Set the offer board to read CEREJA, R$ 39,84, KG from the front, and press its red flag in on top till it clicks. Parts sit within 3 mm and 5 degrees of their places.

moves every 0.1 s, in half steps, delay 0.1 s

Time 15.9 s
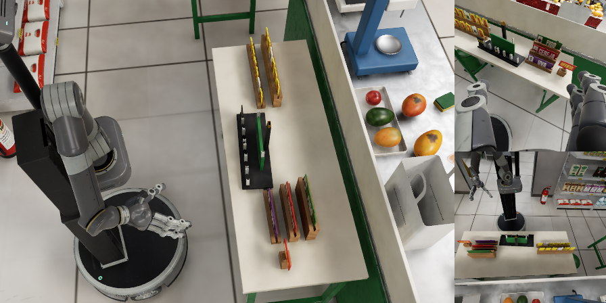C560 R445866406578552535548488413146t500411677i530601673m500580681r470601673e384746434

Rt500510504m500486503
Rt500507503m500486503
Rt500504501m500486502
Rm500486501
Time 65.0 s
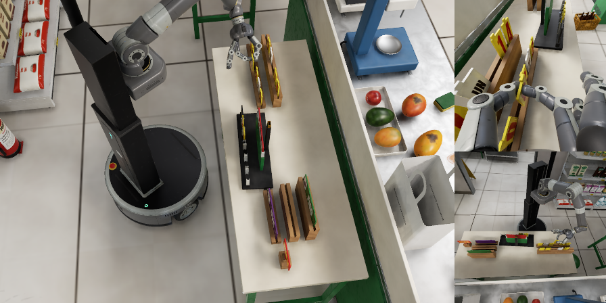C560 R517917613528561426404512473000t500472675i530603672m500494664r470603672e472794610

R455484411499504501500e490452458
R461488408e493458455
R465490403e492462454
R466492402499504501500e493466452
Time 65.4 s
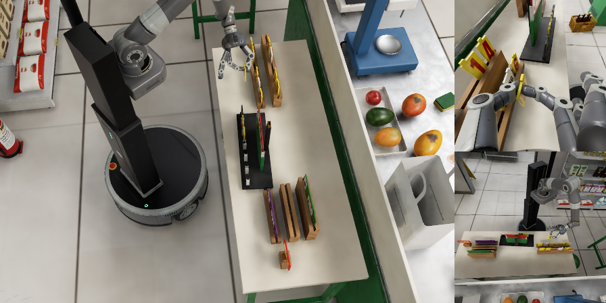C560 R508914592527561425404511475000t500472675i530603672m500494664r470603672e470783600

R471492403
R475492402
R478492399501504501500
R480492399e494476442
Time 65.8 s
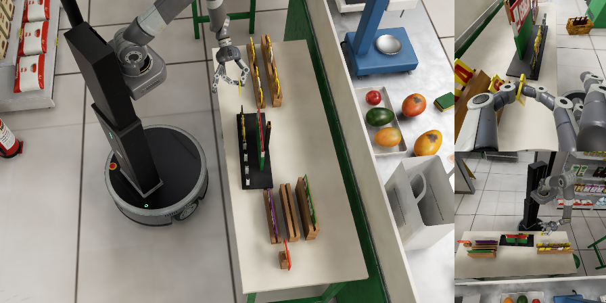C560 R501912570525561425403511476000t500472675i530603672m500494664r470603672e467777589

R483492399499504501500e497480442
R487492400e494482445
R490492400500502500500e491482445
R493490397500504500500e489482445
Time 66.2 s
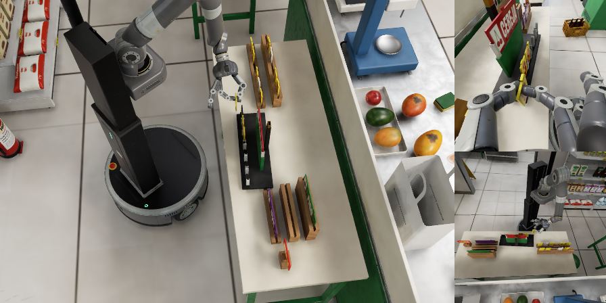C560 R498910548523561424403510479000t500472675i530603672m500494664r470603672e466772577

R496490397e487486444
R500490398e486486442
R506488398500502500500e486488442
R513488399e484490444
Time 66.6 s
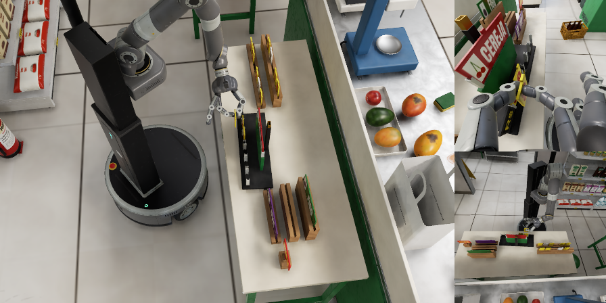C560 R498908525522561424402510481000t500472675i530603672m500494664r470603672e464770564

R520488400e484494447
R527486413e487496455
R531488427500500500500e492500462
R534496447e501508473
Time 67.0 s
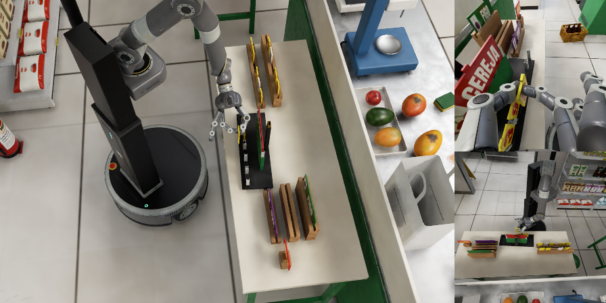C560 R503906504521561424402510481000t500472675i530603672m500494664r470603672e461769553

R533506468e511514483
R519514488e514516491
R506516497
R500510500
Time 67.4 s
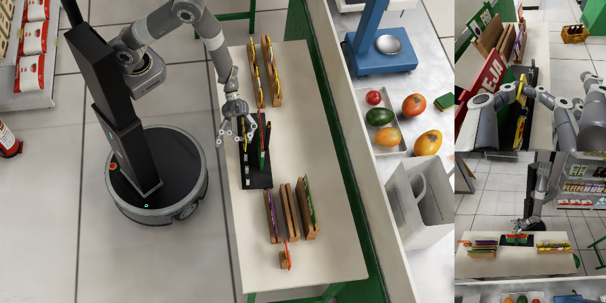C560 R509908498520561424402510482000t500472675i530603672m500494664r470603672e463772551

hold
hold
R499506501499498499500
R500510500498498496500
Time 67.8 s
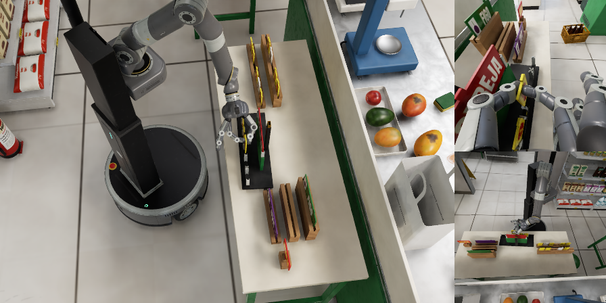C560 R509908498521561424402510481000t500472675i530603672m500494664r470603672e464773551

R500514500
R500518500499500499500
R500526500
R500532500
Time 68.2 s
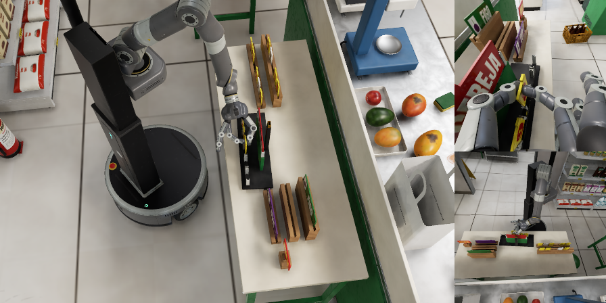C560 R509912498523560423403512480000t500472675i530603672m500494664r470603672e468776551

R500534500
R499532501
R499526501e517522491
R500518500
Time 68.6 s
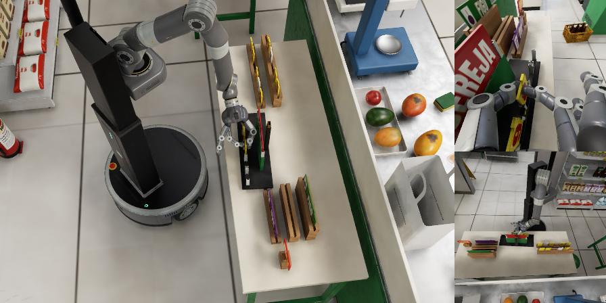C560 R509920498523560423403512481000t500472675i530603672m500494664r470603672e473782550

R500512500
R500508500
hold
hold
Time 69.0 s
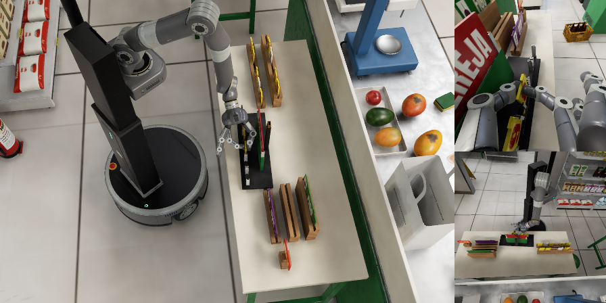C560 R509922497523560423403512480000t500472675i530603672m500494664r470603672e474784549

Rt500492500m500504504
Rt500487500m500505505
Rt500487500m500507505
Rt500486500m500505504
Rt500495501m500501501
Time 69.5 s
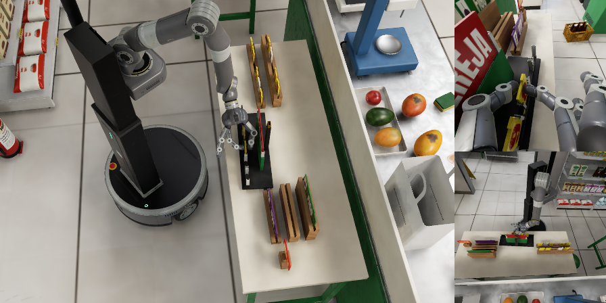C560 R509922497523560423403512480014t500461675i530603672m500499669r470603672e474784549

Rt500499501m500498499
Rt500502501
hold
hold
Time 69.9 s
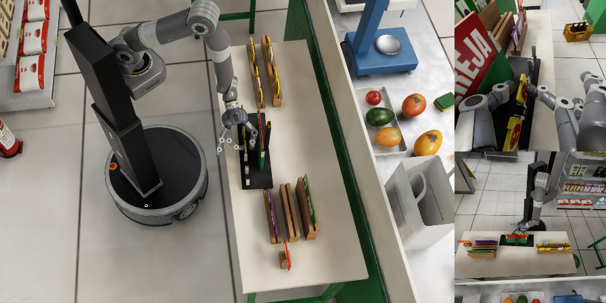C560 R509922497523560423403512480016t500459676i530603672m500498669r470603672e474784549

Rt500501500
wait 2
R497480500
R496460502
R493454507
R493460516
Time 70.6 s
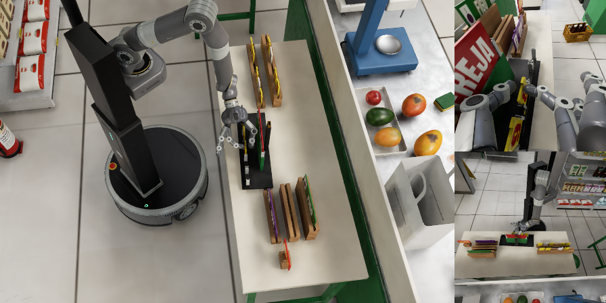C560 R508916498523560423403512480016t500459676i530603672m500498669r470603672e469778551

R494472538e481474520
R492480564e490482531
R489488584e498488545
R494492596500498500500e501492554
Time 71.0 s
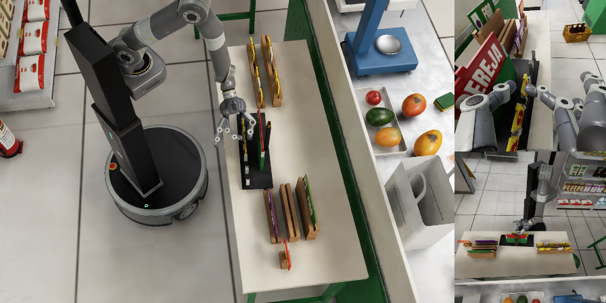C560 R506910508523560423403512480016t500459676i530603672m500498669r470603672e466773558

R501492600500496500500e501496557
R513488600e501498554
R525486598499498501500e501500551
R538484594e500500544
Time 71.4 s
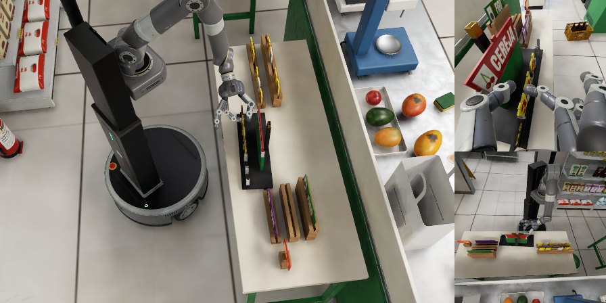C560 R507908531525560424403512478016t500459676i530603672m500498669r470603672e466772570

R549482588500498500500e501502537
R557480582500496500500e505506532
R566480576e509510528
R570482572501498501500e512514525
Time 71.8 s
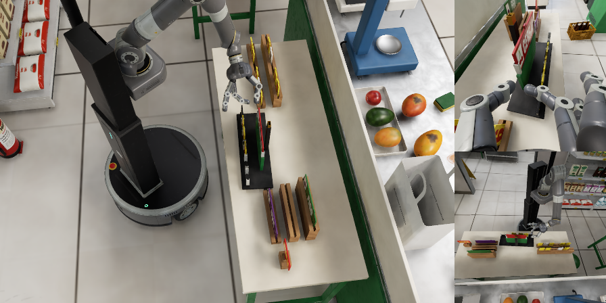C560 R518904550526560424404512476016t500459676i530603672m500498669r470603672e467774577

R573484569501496499500e515520522
R574484567e518524522
R571488562500498500500e522530523
R567494555e523532522
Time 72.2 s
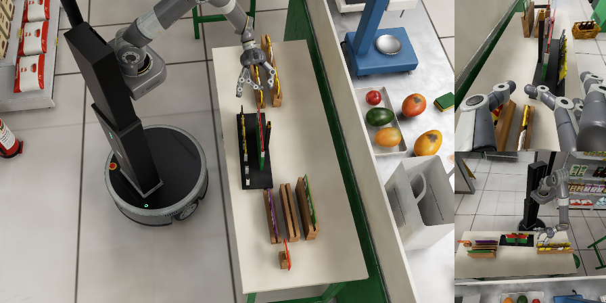C560 R534900566527560425404512474016t500459676i530603672m500498669r470603672e471779582

R555502544
R542508531
R523514516
R506518506
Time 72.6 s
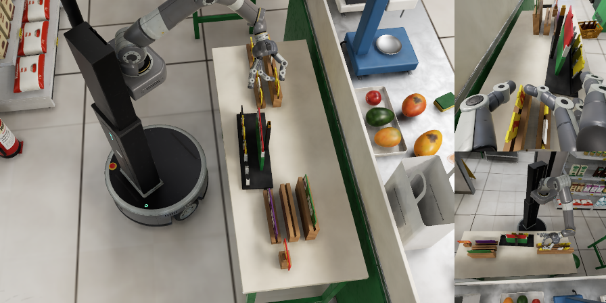C560 R546901574527560425404511474016t500459676i530603672m500498669r470603672e475786586

hold
R499502499
hold
hold
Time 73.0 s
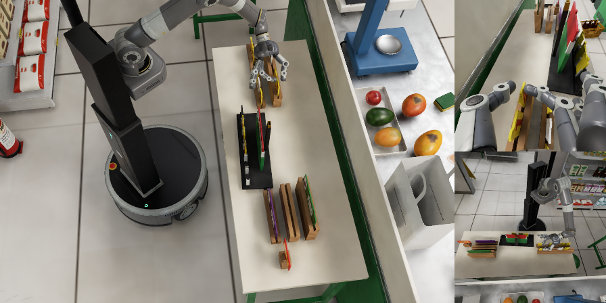C560 R546903575528560425404511474016t500459676i530603672m500498669r470603672e476786587

R499518499500498497500
R496534499501498496500
R499540499
R503536500
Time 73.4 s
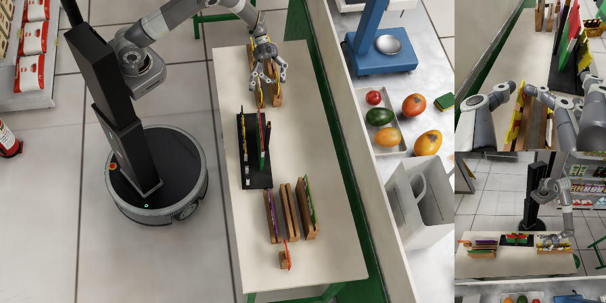C560 R545908574529560426405513473016t500459676i530603672m500498669r470603672e478789588

R504526501e513522498
R504516501
hold
hold
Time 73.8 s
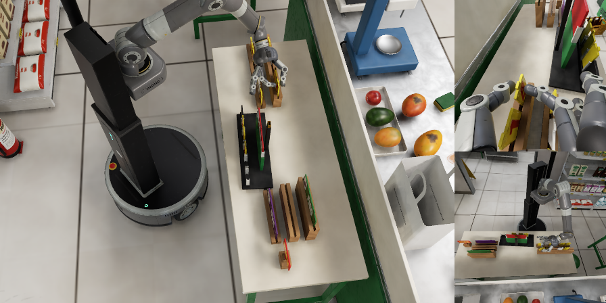C560 R546913574529560426405513473016t500459676i530603672m500498669r470603672e480793588

R500500500
hold
Rt500512500m500494495
Rt500514500m500490493
Rt500519496m500490493
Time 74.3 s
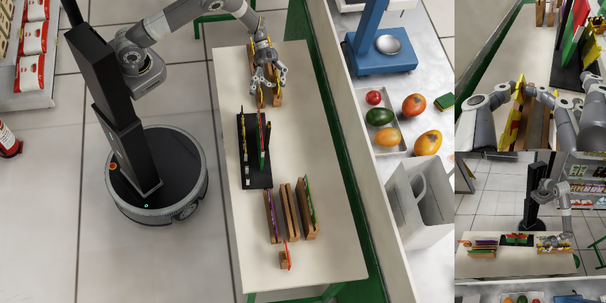C560 R546913574529560426405513473003t500467676i530603672m500493665r470603672e480793588

Rt500519495m500491493
Rt500521492m500490492
Rt500522491
Rt500522491
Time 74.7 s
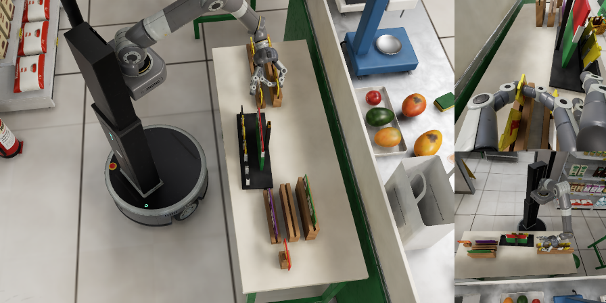C560 R546913574530560426405514473000t500472675i530603672m500494664r470603672e480793588

hold
hold
hold
R499480499
R497460497
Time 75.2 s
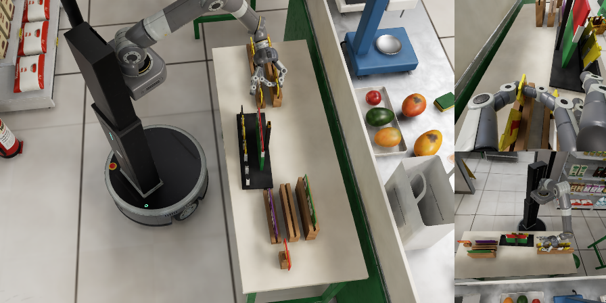C560 R546913574529560426405514473000t500473675i530603672m500494664r470603672e479792588

R487450490
R474452478
R458458457e470448471
R442466439500502500500e465446464
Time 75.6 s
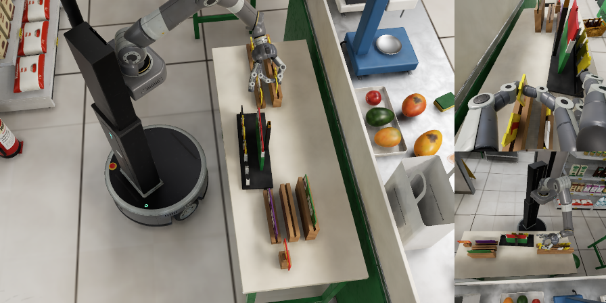C560 R542902571530560426405514473000t500474675i530603672m500495664r470603672e473781583

R433474428499504501500e462448464
R429480424e461454466
R431486421500504503500e464458466
R433490420500506503500e467464468
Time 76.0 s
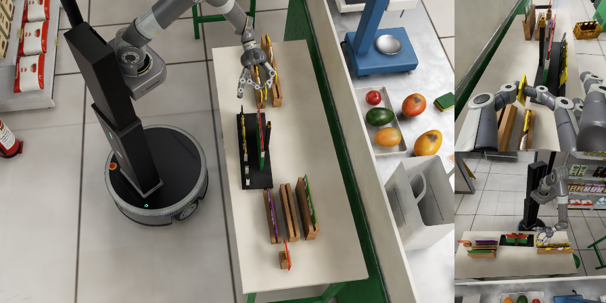C560 R527897555529560425404513474000t500474675i530603672m500495664r470603672e464770575

R436496417e469472468
R437500415499504501500e472476465
R440500412499506501500e475480465
R444502411500504503500e478482465
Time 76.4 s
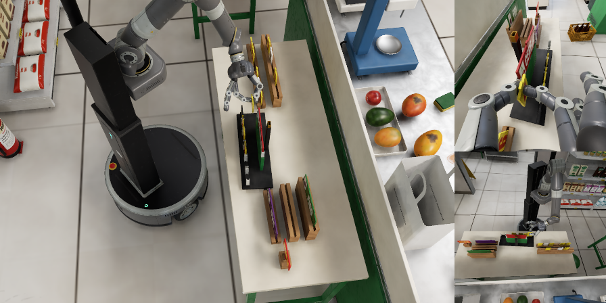C560 R513896536526560424403512477000t500474675i530603672m500495664r470603672e458764568

R448506409500504503500e483486462
R452508408e486492459
R459510403500504503500e489498456
R468512400500504503500e495504453
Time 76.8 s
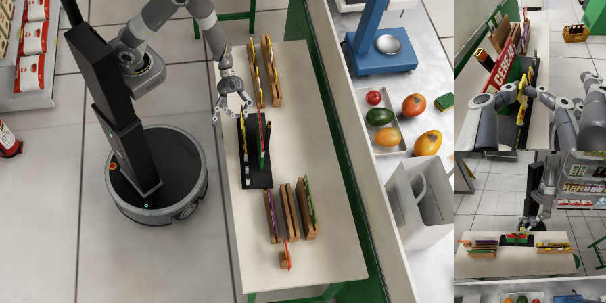C560 R502898515523561424403511479000t500474675i530603672m500495665r470603672e454763559

R483514399e502512452
R499518400500502500500e507518449
R522520410500502500500e516524451
R539520427e522528460
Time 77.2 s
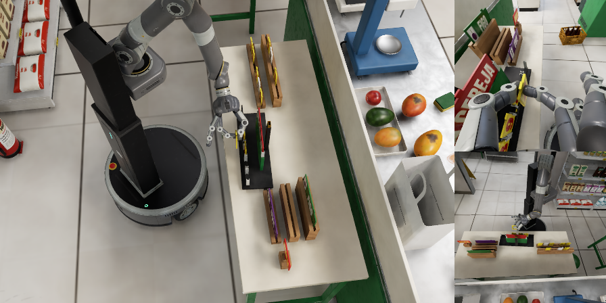C560 R500901493520561423402510482000t500474675i530603672m500495665r470603672e456766548

R547520451e526530472
R543522472e526530484
R525522491e521524490
R510518501
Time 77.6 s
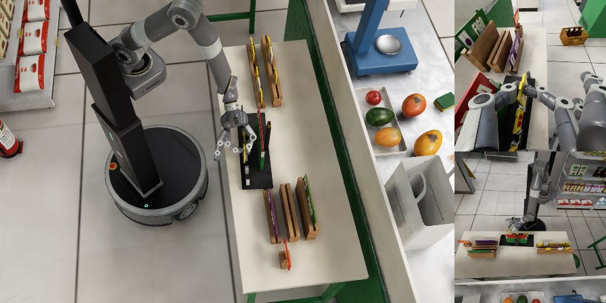C560 R509906483520561423402509482000t500474675i530603672m500495665r470603672e462772543

R503510503
hold
hold
hold
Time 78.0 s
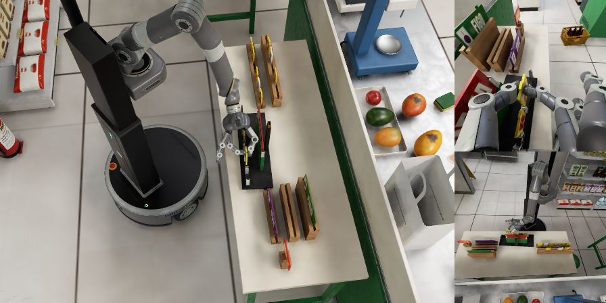C560 R509908483520561423402510482000t500474675i530603672m500495665r470603672e463773543

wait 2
R503504500
R503510500
R501514499
R501516499
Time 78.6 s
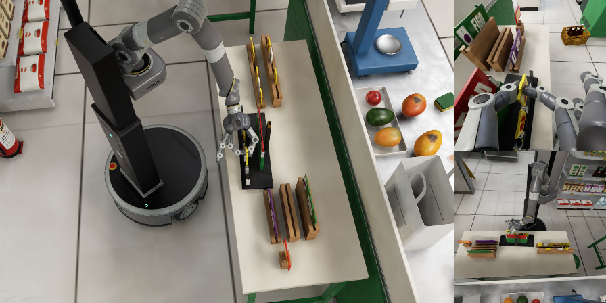C560 R510910483520561423402510482000t500474675i530603672m500495665r470603672e464775542

R500524500
R499532501
R500534500
R500532500
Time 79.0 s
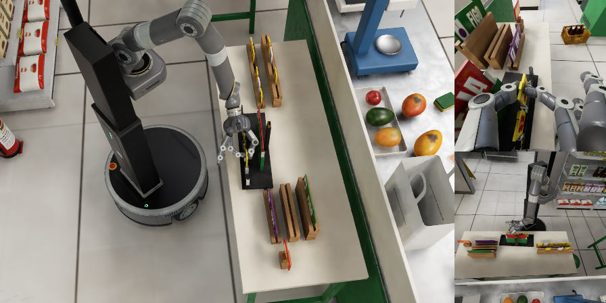C560 R510916483520561423402510482000t500474675i530603672m500495665r470603672e468780541

R500526500
R499518501e508516491
R499512501
R499508499
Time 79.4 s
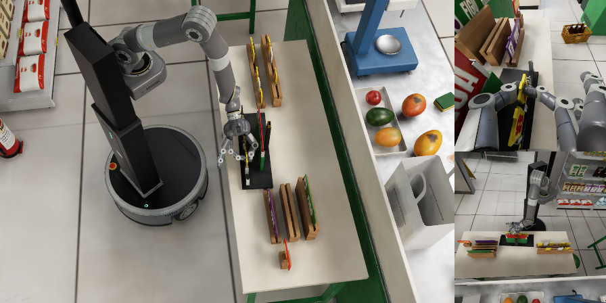C560 R510921483520561423402510482000t500474675i530603672m500495665r470603672e471784540

hold
hold
Rt500495500m500502503
Rt500487500m500504504
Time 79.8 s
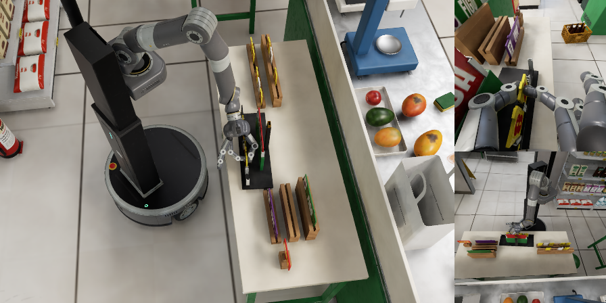C560 R510922483520561423402510482000t500474675i530603672m500495665r470603672e471784540

Rt500487500m500505504
Rt500487500
Rt500492500m500500501
Rt500497501
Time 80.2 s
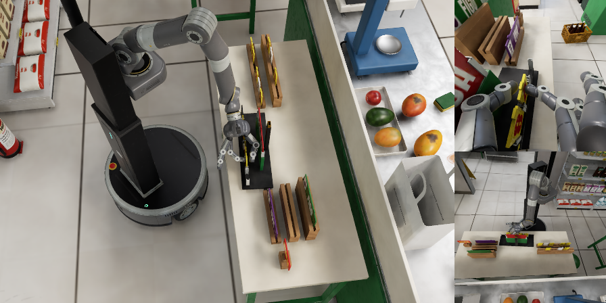C560 R510922483520561423402510482016t500460675i530603672m500500669r470603672e471784540

Rt500500501m500498500
hold
hold
hold
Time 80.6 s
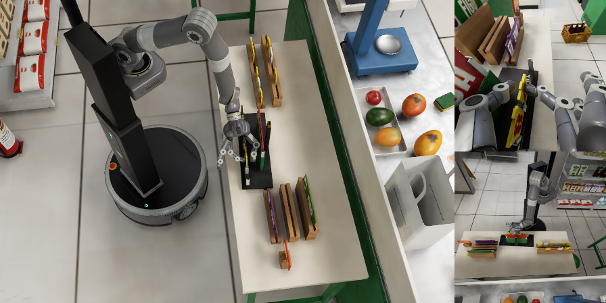C560 R510922483520561423402510482016t500459676i530603672m500498669r470603672e471784540

R499480501
R496460502
R493452507
R491458519
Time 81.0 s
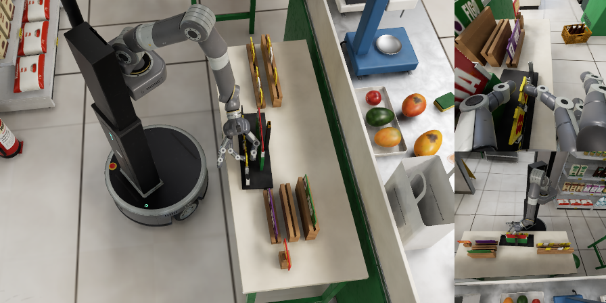C560 R509916483521561423402510482015t500459676i530603672m500498669r470603672e467778542

R488470544e482470525
R486478570e490478534
R488486591500500500500e498482545
R490492601500498500500e503488552
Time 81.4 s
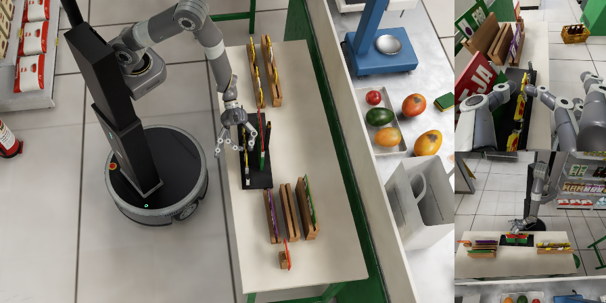C560 R507910495521561424402510481015t500459676i530603672m500498669r470603672e464772550

R494496605500498500500e507494556
R500498605500498500500e509498555
R506502605501498499500e511504555
R511506604501498499500e513508553
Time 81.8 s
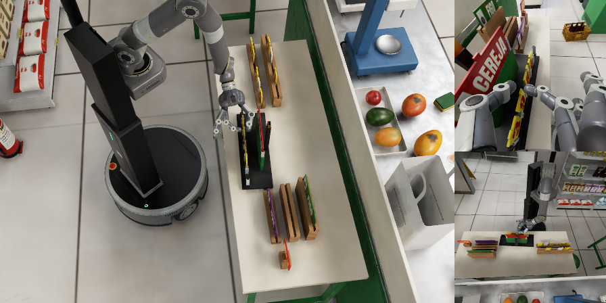C560 R506909518523561424403511479015t500459676i530603672m500498669r470603672e465772562

R515506603500498500500e514512552
R521506603501496501500e514512552
R525506601e514514549
R530506600501496499500e515518548
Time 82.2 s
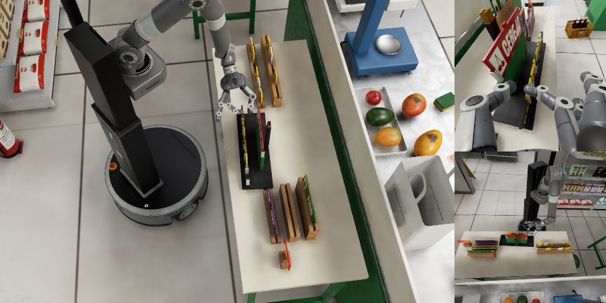C560 R509910541525562426403511477015t500459676i530603672m500498669r470603672e468774573

R534506598501496499500e514522546
R537506598e514524546
R538506599501498499500e514526546
R536506595e514528546
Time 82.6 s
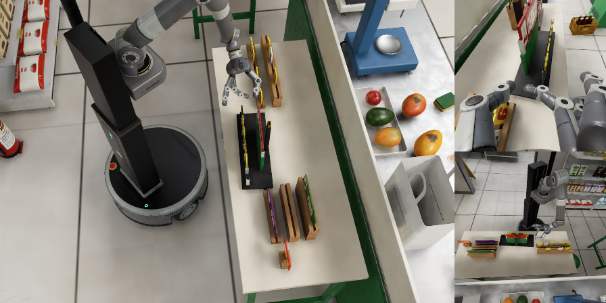C560 R517911564527562427404512475015t500459676i530603672m500498669r470603672e471780584

R534508592500498500500e514530543
R529510586
R523514569
R517516549501498499500
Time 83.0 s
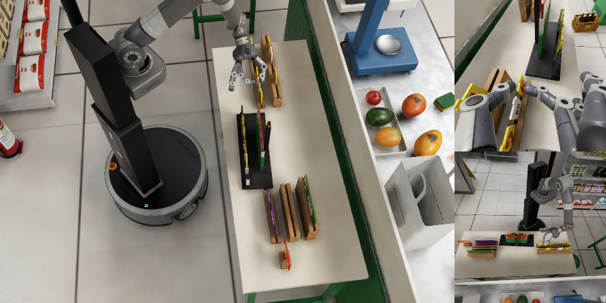C560 R524913583527562427404512475015t500459676i530603672m500498669r470603672e474787594

R509518525
R503518506
R501512499
hold
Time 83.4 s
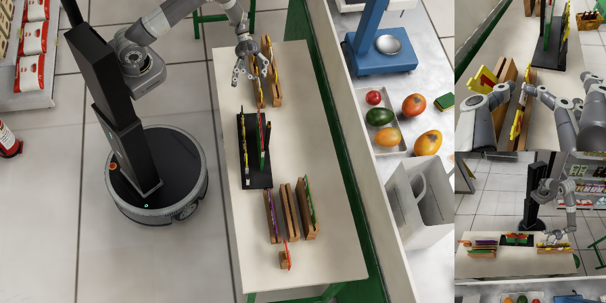C560 R525917588528562427404513474015t500459676i530603672m500498669r470603672e476790596

hold
hold
R499516499
R497534497501500499500e514524500
